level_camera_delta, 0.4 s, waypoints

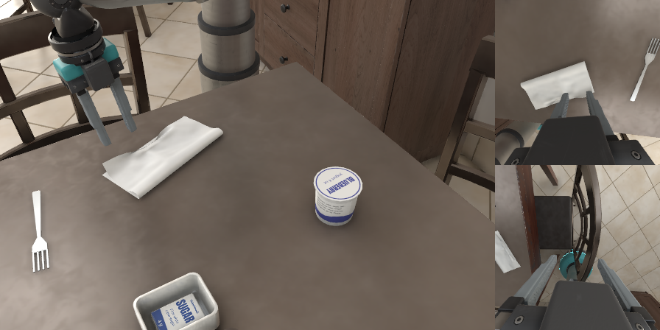R -416 324 932, 0 100 0, -44 0 90, 80. L -214 487 604, 13 99 -1, -79 10 -60, 34. Camera 1338, -2 68 73, 100 2 0

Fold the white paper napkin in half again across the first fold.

R500500500 L502509492498471517500
